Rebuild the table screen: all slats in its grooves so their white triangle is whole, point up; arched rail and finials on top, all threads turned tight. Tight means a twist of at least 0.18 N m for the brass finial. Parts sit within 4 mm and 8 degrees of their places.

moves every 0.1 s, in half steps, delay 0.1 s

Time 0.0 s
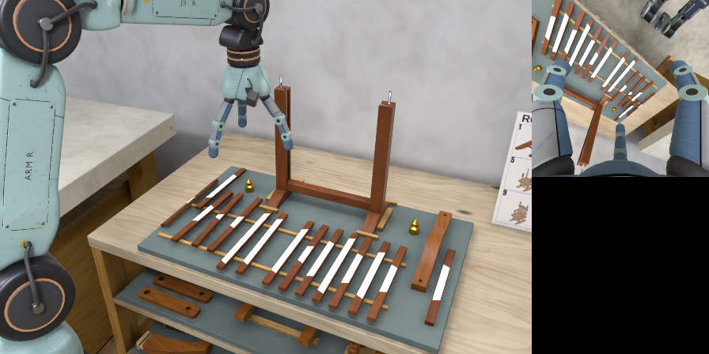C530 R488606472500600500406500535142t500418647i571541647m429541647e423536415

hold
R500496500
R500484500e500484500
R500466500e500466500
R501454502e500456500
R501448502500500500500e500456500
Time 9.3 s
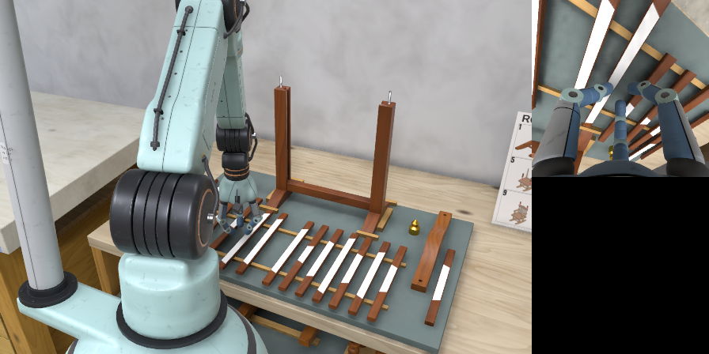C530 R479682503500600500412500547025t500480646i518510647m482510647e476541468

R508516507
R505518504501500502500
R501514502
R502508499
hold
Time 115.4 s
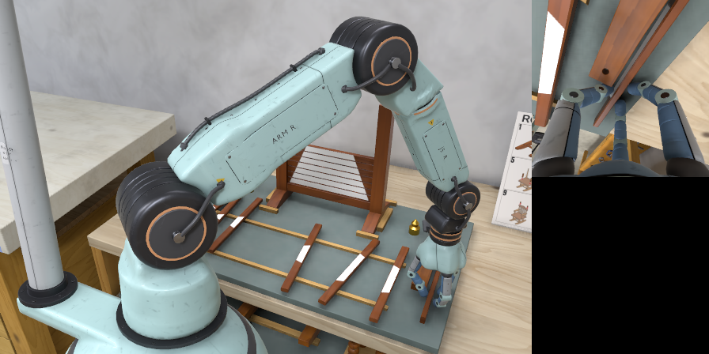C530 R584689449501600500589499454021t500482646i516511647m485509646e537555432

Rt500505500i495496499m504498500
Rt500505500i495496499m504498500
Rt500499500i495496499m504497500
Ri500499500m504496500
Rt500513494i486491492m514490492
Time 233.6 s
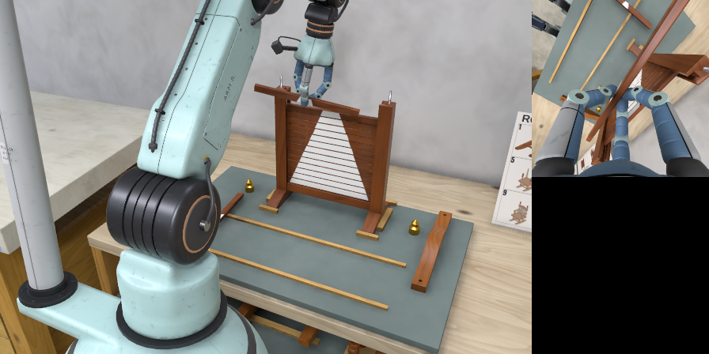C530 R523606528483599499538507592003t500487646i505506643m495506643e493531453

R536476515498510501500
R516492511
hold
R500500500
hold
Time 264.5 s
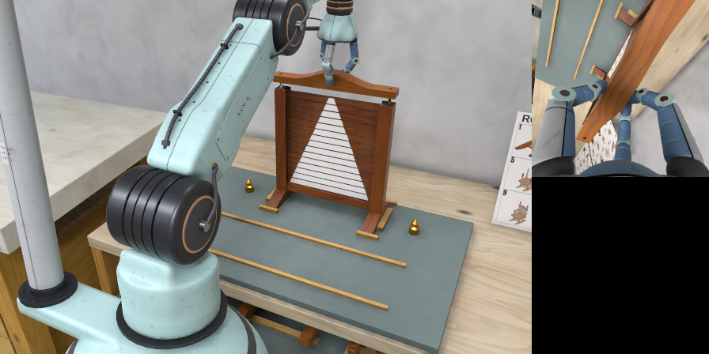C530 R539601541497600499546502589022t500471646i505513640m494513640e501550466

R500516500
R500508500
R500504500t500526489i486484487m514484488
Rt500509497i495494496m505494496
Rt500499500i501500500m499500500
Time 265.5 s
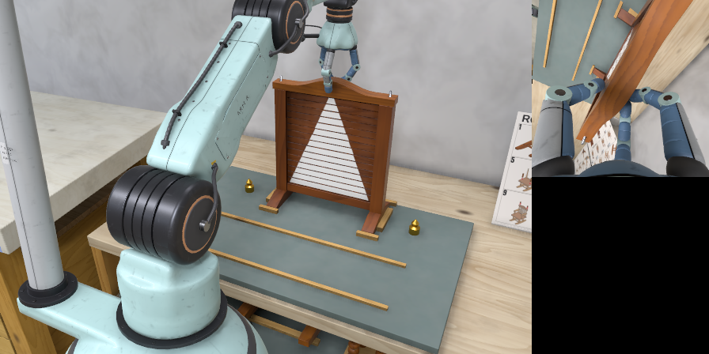C530 R538604541497600499546502589044t500461646i518518643m482518643e500549465

Rt500502500i510500502m490500502
Rm495500501
hold
Ri502500501
hold
Ri501500500
hold
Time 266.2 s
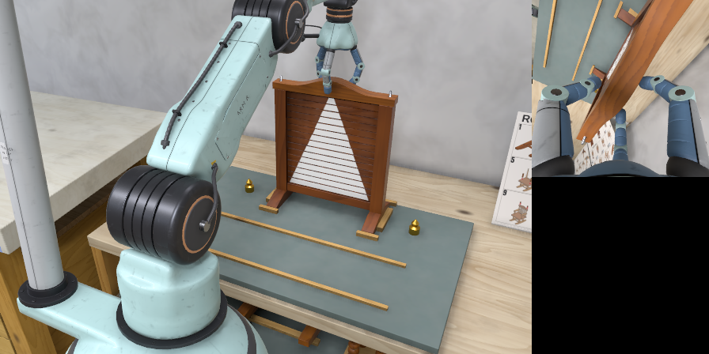C530 R538604541497600499546502589061t500461646i534519647m467520646e500549465

R500498500
R500488500
R500474500
R499466498
R496464495
R494468489
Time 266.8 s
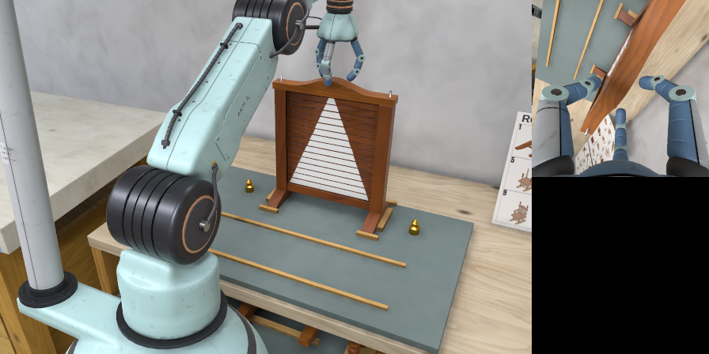C530 R538598541497600499546502589061t500461646i534519646m467520646e501550466

R491474482t500505500i495497500m504497500
R486482471500498500500t500511500i490494500m509494500
R479488458500492500500t500508500i493496500m506496500
R467490432500478500500t500508498i489494497m510494497
R460496410501462502500t500503500i497498500m503498500
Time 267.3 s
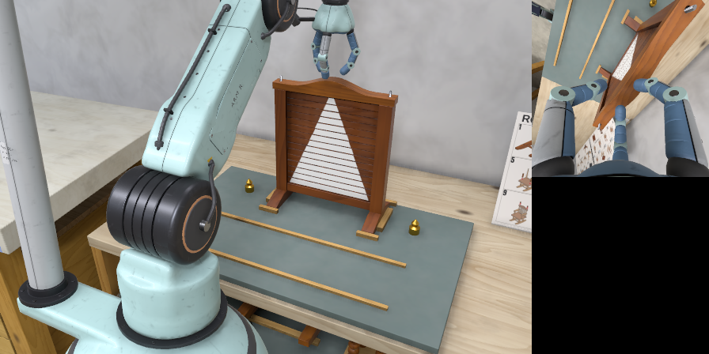C530 R533593530497600499539502592041t500471646i524514646m475515646e494533454

R482524403501450502500t500508498i489494496m510494497
R515556411500444500500t500519492i477487487m523487488
R543576430500440500500t500503499i495497499m504497499
R556584445502436499500t500492504i510506505m491505505
R561586454502434499500
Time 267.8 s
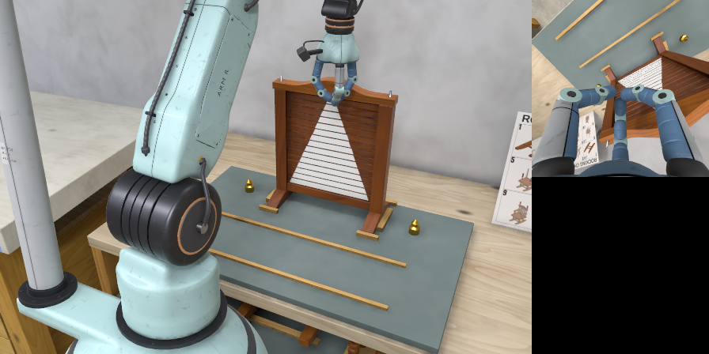C530 R536605510497600499492500600012t500482642i510506641m489507641e491521441

R564586459502432499500
R565584464502432499500
R565586464502430499500
R565584466502430499500
R566584468502430499500
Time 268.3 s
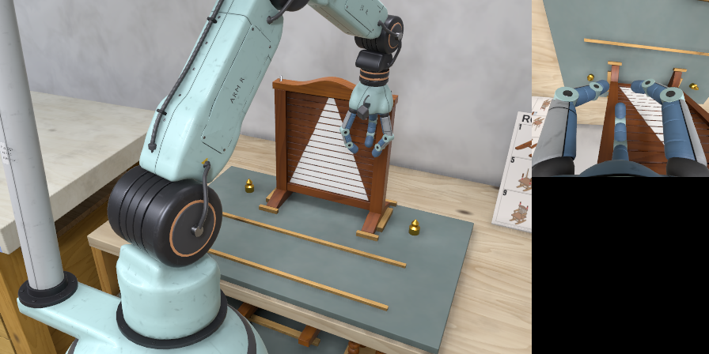C530 R556631498498600500428499570037t500473647i523513646m477513647e504529443

R567584470500430497500
R568586474502432496500
R571590484503432498500
R570592497502434499500
R567588520500440497500
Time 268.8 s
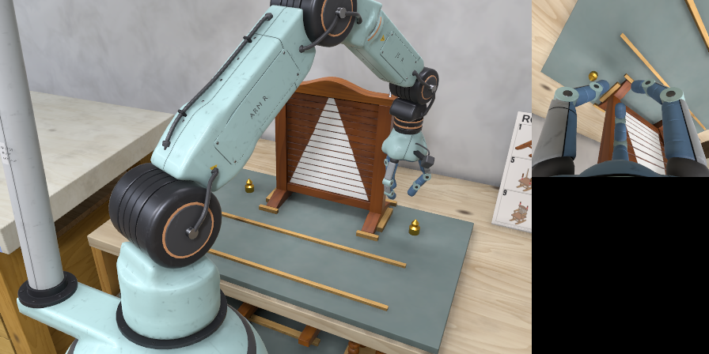C530 R575656493499600500401499512037t500473647i523513646m477513647e520546447

R562584543500444497500
R551574562500450497500
R540562567502460499500
R524548549503476498500
R509536526503490498500
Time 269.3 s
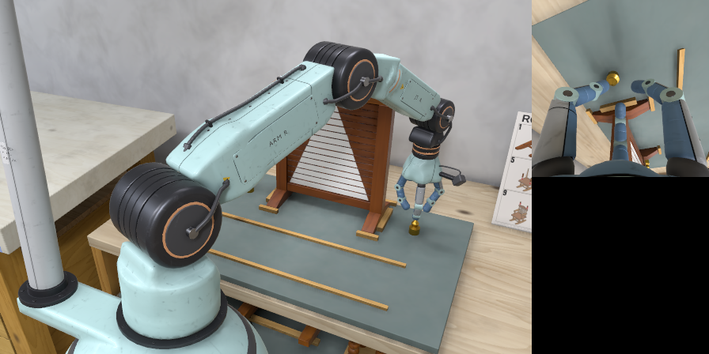C530 R588674506499600499404499473037t500473647i523513646m477513647e529570454

R504518512502496499500
hold
hold
hold
hold
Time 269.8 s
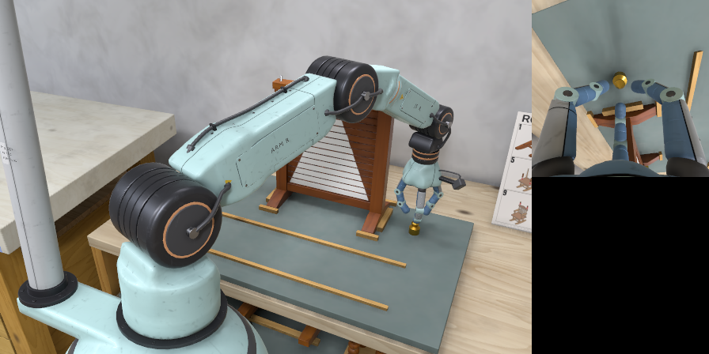C530 R589677508500600500405500470037t500473647i523513646m477513647e530577456

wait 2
R497516500
R497532500499500498500
R500538500
R501536502
R500534500
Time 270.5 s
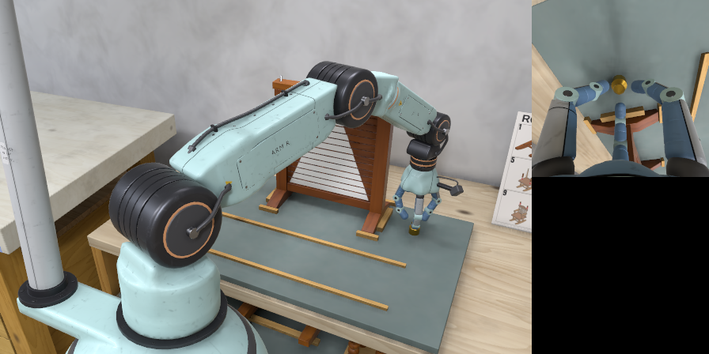C530 R588682508501600500405500470037t500473647i523513646m477513647e530581457

R500526500
R500516500
R500506500
hold
R500502500
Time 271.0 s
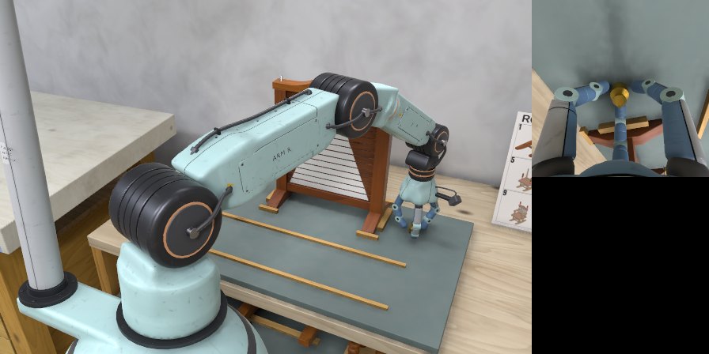C530 R588689508501600500405500470037t500473647i523513646m477513647e531585457

Rt500506500i496498500m505497500
hold
Rt500506500i496498500m505497500
Rt500506500i496497500m505497500
Rt500501499i496497500m505497500
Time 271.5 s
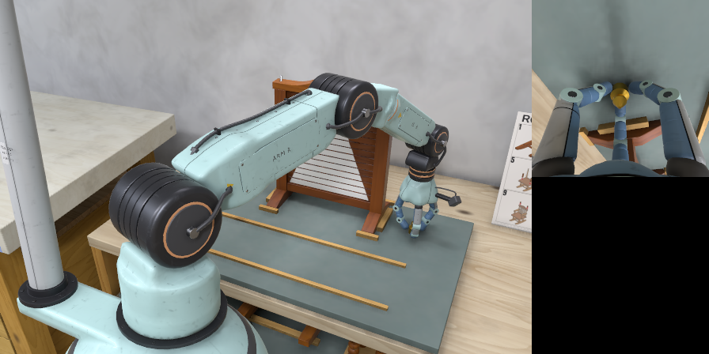C530 R588689508501600500405501470027t500478647i519511646m482511647e531585457

Ri496497500m505497500
Rt500504498i498499498m503498498
R500500500t500509497i493496496m508496495
Rt500512496i488494494m512493493
Rt500511496i487493494m513493493
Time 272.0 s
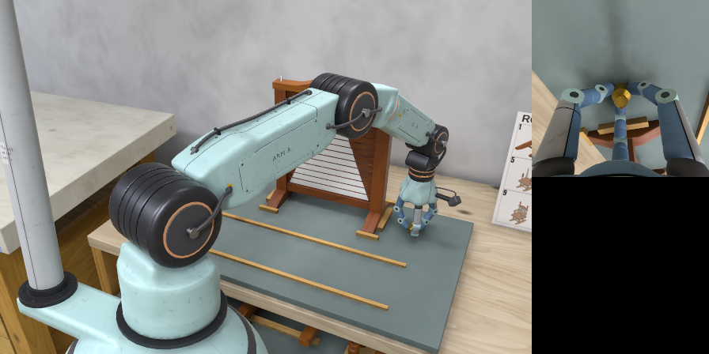C530 R588689508501600500405500470021t500482646i517510646m485509646e531585457

hold
hold
R498480497i488492494
R493460488
R482438466500498500500
